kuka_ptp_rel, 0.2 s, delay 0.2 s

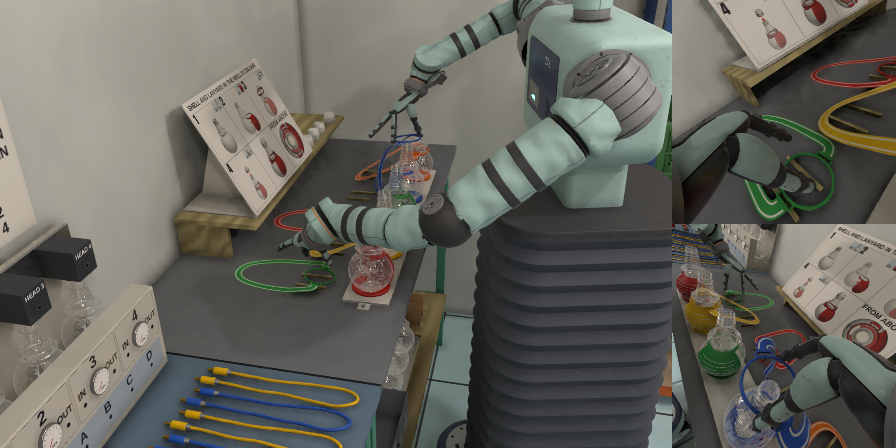R joints -41 88 12 106 138 -45 -21, 282 -453 986, -15 34 -93, 96 29 -5, 81, tips 10 2 106, 23 81 107, 4 132 82. L joints 52 14 -61 55 79 -40 23, 511 -61 856, -22 -34 -91, -84 54 1, 79, tips 17 -10 107, 22 -74 108, 4 -129 85. Torso joints 362. Base. Camera 419 1180 1596, 3 -88 -47, -100 -1 -5

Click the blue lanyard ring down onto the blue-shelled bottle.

R: PTP_REL {A1 -0.46, A2 0.05, A3 0.29, A4 0.49, A5 -0.33, A6 0.39, A7 0.21}
R: GRIP(77.6)
L: PTP_REL {A1 -0.11, A2 0.39, A3 0.17, A4 0.19, A5 0.40, A6 -0.13, A7 -0.43}
L: GRIP(78.8)
